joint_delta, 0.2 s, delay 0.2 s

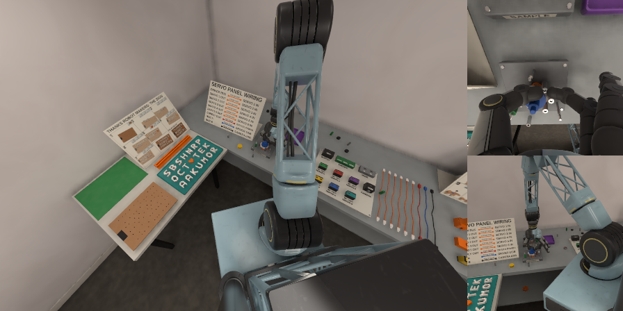R joints 10 40 -14 118 22 24 101, 591 -208 52, 1 0 -100, -79 -62 0, 5, tips 0 -15 158, 30 107 170, 0 13 161, -30 99 175. Torso joints 503. Base. Camera 9 186 872, 54 -13 -83, -24 -97 0

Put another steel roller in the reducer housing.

R500501500500500499500507t500495501i500500501m500504500r500500500 B500500500
